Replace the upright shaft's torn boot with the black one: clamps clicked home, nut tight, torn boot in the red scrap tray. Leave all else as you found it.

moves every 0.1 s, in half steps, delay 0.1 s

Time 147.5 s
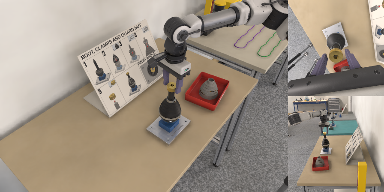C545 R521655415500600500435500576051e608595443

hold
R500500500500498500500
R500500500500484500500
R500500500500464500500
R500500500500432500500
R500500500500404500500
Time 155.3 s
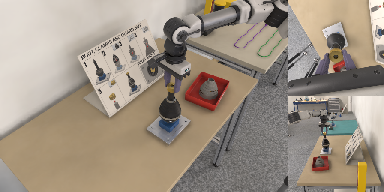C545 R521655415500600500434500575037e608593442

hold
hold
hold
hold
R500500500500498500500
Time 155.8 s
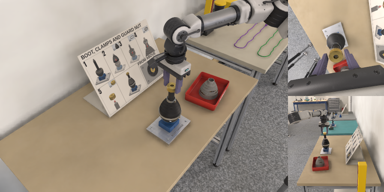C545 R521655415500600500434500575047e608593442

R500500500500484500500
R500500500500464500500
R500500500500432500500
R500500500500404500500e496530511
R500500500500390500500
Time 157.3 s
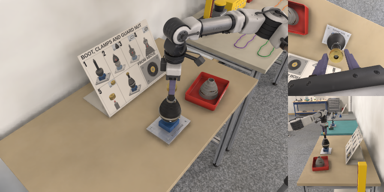C545 R521655415500600500499500400047e606607446

R500500500500386500500
R500500500500386500500
R500500500498386500500
R500500500498386500500
R500500500500386500500
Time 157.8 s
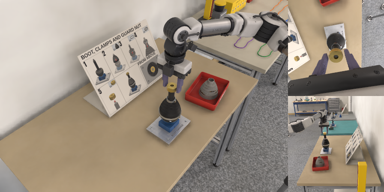C545 R521655415500600500585500448047e605611447

R500500500500384500500e500500500
R500500500500384500500e500490498
R500500500500386500500
R500500500500386500500
R500500500500386500500
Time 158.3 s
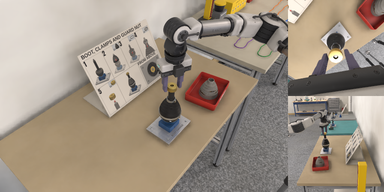C545 R521655415500600500589500546047e605612447

R500500500500386500500
R500500500500384500500e504486499
R500500500500390500500
R500500500500416500500
R500500500500446500500
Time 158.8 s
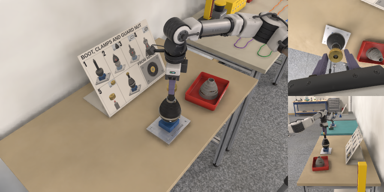C545 R521655415500600500509500600047e605612447

R500500500500474500500
R500500500
hold
R500500500500500500460
R500500500500500500460
R500500500500500500460
hold
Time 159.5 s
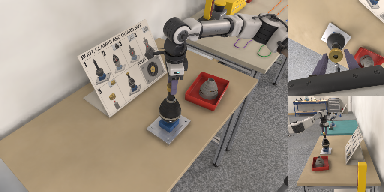C545 R521655415500600500492500600047e605613447

hold
R500500500500500500490
R500500500500502500490
R500502500500516500490
R500502500500536500500
R500502500500568500500
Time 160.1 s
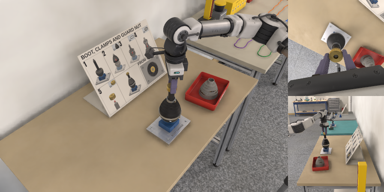C545 R521655415500600500496500600037e605612447

R500502500500596500500
R500502500500612500500
R500502500500614500500
R500502500500614500500
R500502502500616500500e503474495
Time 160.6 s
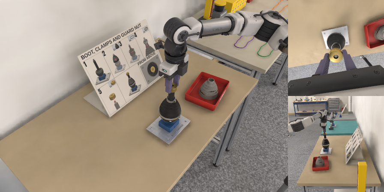C545 R521655414500600500571500571037e605609446

R500502502500616500500
R500502502500616500500
R500500502500616500500
R500500502500614500500
R500500502500614500500
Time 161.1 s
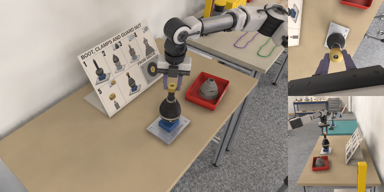C545 R521655414500600500597500475037e607603445

R500500502500616500500
R500500500500616500500
R500500500500616498500e499490496
R500500500500614498500e498504500
R502500500500614500500
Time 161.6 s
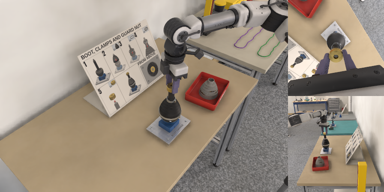C545 R521656415500600500528500404037e607598444

R502500500500616500500e500500500
R502500500500616500500e499506502
R502500500500616500500
R502500500500614500500e500496498
R500500500500614500500e498506500
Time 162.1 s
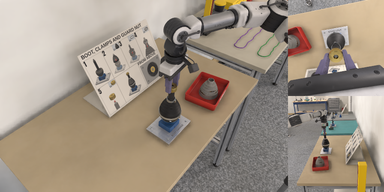C545 R521656415500600500432500427037e607598444

R500500500498616500500
R500500500498616500500e500500500
R500498500500616500500e500504502
R500498498500614500500
R500498498500610500500
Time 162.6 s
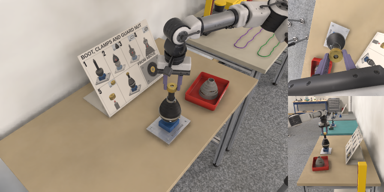C545 R521656415500600500402500521037e607598444

R500500500500584500500
R500500500500554500500
R500500500500526500500
R500500500500510500500
hold
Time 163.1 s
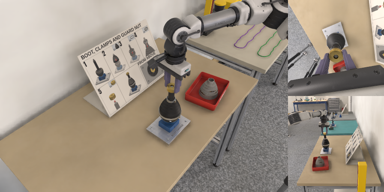C545 R521656415500600500435500576037e608594442

hold
R500500500500500500515
R500500500500500500510
hold
hold
hold
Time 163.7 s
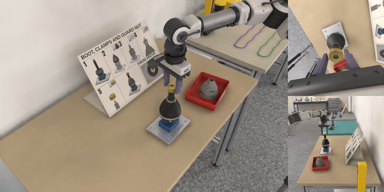C545 R521656415500600500435500576047e608594442

hold
R500500500500498500500
R500500500500484500500
R500500500500464500500
R500500500500432500500
R500500500500402500500
R500502500500388500500
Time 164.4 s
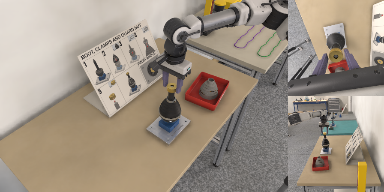C545 R521656415500600500418500557047e607596443

R500500500500384500500
R500500500500384500500e496532509
R500500500500384500500
R500502500500384500500
R500500500500384500500
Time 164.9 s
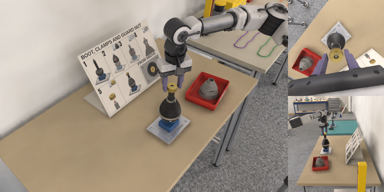C545 R521656415500600500409500459047e607603445

R500500500500384500500
R500500500500384500500
R500500500500384500500
R500500500500384500500
R500502500500384500500
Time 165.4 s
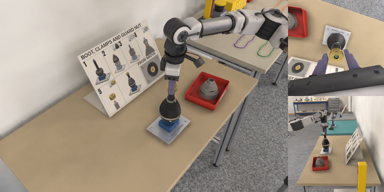C545 R521656415500600500490500401047e606608446

R500500500500384500500
R500500500500384500500
R500500500500384500500
R500500500500384500500
R500500500500388500500
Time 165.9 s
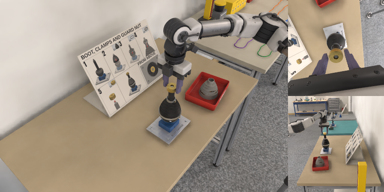C545 R521656415500600500581500441047e605612447

R500500500500414500500e500498500
R500500500500446500500e504484499
R500500500500474500500
hold
hold
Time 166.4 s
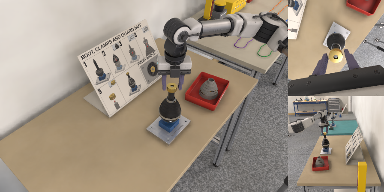C545 R521656415500600500600500503047e605611447

R500500500500502500460
R500500500500500500460
R500500500500500500460
hold
hold
R500500500500500500463
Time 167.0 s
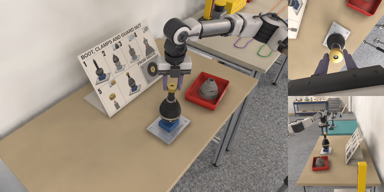C545 R521656415500600500600500503036e605611447

hold
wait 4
R500500500500516500500
R500500500500536500500
R500500500500568500500
R500500500500594500500
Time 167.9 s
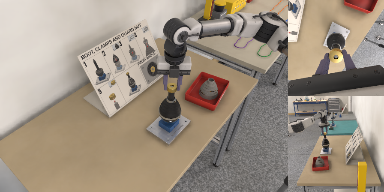C545 R521656415500600500600500491036e605611447

R500500500500608500500
R500500500500610500500
R500500500500612500500
R500500500500612500500
R500500500500612500500
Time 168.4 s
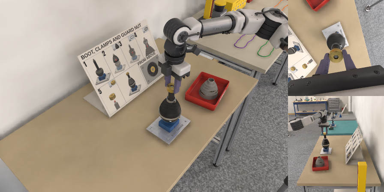C545 R521656415500600500553500415036e606607446

R500500500500612500500
R500500500500612500500
R500500500500612500500
R500498500500612500500
R500498500500610500500
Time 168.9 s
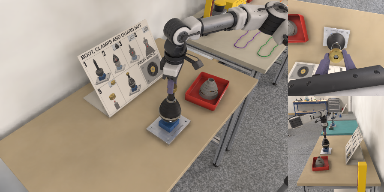C545 R521656415500600500457500410036e607601445

R500498500500610500500e501488496
R500498500500612500500e500502500
R500498500500612500500
R500498500500608500500e502496500
R500498500500584500500e499510504
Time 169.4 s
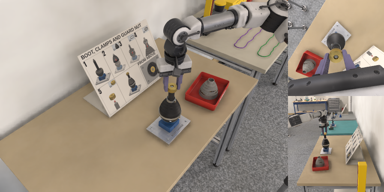C545 R521656415500600500401500487036e607598444

R500500500500556500500
R500500502500530500500
hold
hold
R500500500500502500532
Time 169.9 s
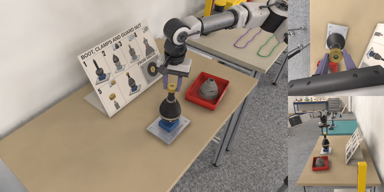C545 R521656415500600500405500530037e607599444

hold
hold
hold
hold
hold
hold
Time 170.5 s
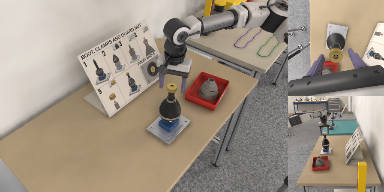C545 R521656415500600500405500531069e607599444

hold
R500478500
R504454499500500500540
R517434494
R534428488
R553432479e538472505
